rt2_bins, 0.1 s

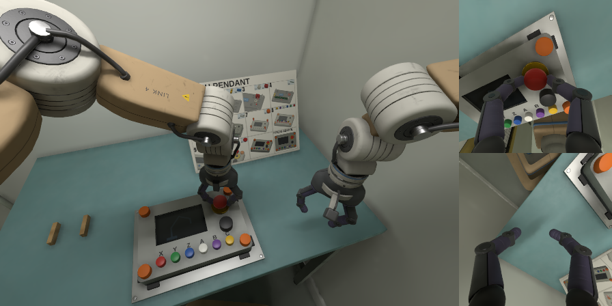R 333 -190 131, -2 0 -100, 50 87 -1, 48, tips 0 -33 146, 0 32 147. L 386 50 77, 0 0 -100, -6 -100 0, 32, tips 0 25 145, 0 -24 146. Base. Camera 100 4 568, 69 5 -72, 7 -100 0

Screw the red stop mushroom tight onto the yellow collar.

0 128 128 128 128 128 128 158 128 128 128 128 128 128 128 128 128 128 128 87 219 128 128 128 128 128 128 128 128 128
